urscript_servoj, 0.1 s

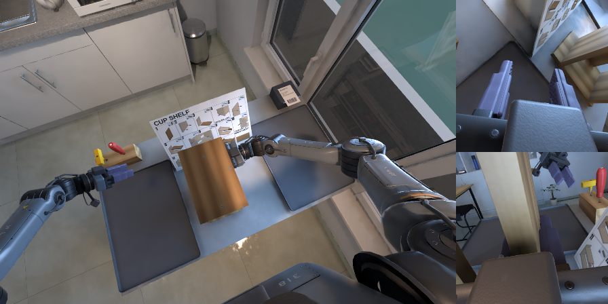R joints 34 35 -81 67 -8 58 32, 428 -45 220, 5 100 4, 100 -5 0, 20. L joints 60 44 -106 53 -16 51 73, 548 279 186, 15 -81 -57, -77 -46 45, 47. Torso joints 658. Base. Camera 209 -21 963, 30 -13 -94, -40 -92 0
servoj([0.5848, 0.6114, -1.4077, 1.1700, -0.1380, 1.0161, 0.5606]) # right
rq_move(200) # right
servoj([1.0425, 0.7727, -1.8430, 0.9308, -0.2737, 0.8946, 1.2767]) # left
rq_move(129) # left
set_torso([0.658])
set_base([0.000, 0.000, 0.0000])

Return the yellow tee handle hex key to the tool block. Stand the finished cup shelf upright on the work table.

servoj([0.5903, 0.6145, -1.4138, 1.1767, -0.1429, 1.0070, 0.5597]) # right
rq_move(255) # right
servoj([0.9866, 0.7458, -1.8130, 0.8986, -0.1923, 0.9812, 1.2021]) # left
set_base([0.000, 0.000, -0.0002])
